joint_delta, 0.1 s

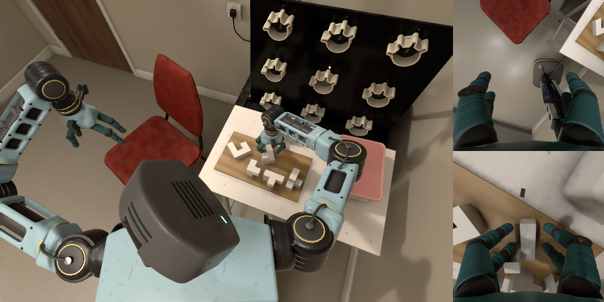R joints 71 41 -94 77 -101 71 -54, 529 -240 43, 0 0 -100, 4 -100 0, 46, tips 19 -31 131, 19 31 131, -19 31 131, -19 -31 131. L joints 111 66 -78 109 109 -115 138, 399 291 411, 0 0 -100, 0 -100 0, 112, tips 19 66 131, 19 -66 131, -19 -66 131, -19 66 131. Torso joints 713. Base. Camera -26 -112 1020, 49 5 -87, -4 -100 -8

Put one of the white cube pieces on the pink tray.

R486493496487493481498501t500500500i500500500m500500500r500500500 B500500500
